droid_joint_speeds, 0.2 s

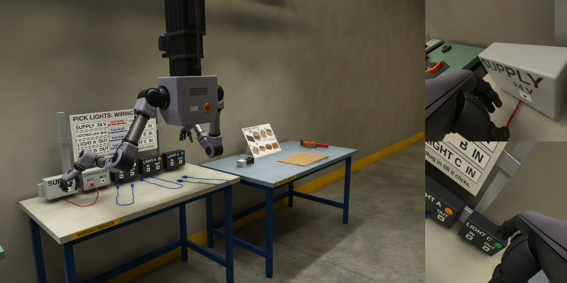R joints -3 0 141 0 -101 0, 385 -270 245, 0 0 -100, 100 0 0, 96, tips 15 -12 123, 26 105 124, 5 106 125, -16 106 122, -40 102 103. L joints -9 32 95 -2 -64 81, 430 532 81, 18 -8 -98, -42 -91 0, 32, tips 15 -23 124, 23 -71 125, 5 -70 125, -11 -40 66, -27 -37 59. Torso joints 605. Base. Camera -1440 1149 677, 72 -66 -19, -68 -73 -3

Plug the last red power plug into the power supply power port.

[0.00, 0.01, 0.00, 0.00, 0.00, 0.00, 0.00, 0.000, 0.000, 0.000, 0.000, 0.000, 0.000, 0.000, 0.000, 0.000, 0.000, 0.000, 0.000, 0.000, 0.000, 0.000, 0.04, -0.01, -0.45, 0.08, 0.53, -0.26, 0.66, 0.000, 0.000, 0.000, 0.000, 0.000, 0.000, 0.000, 0.000, 0.000, 0.000, 0.000, 0.000, 0.000, 0.000, 0.000, 0.000, 0.000, 0.000, 0.00]
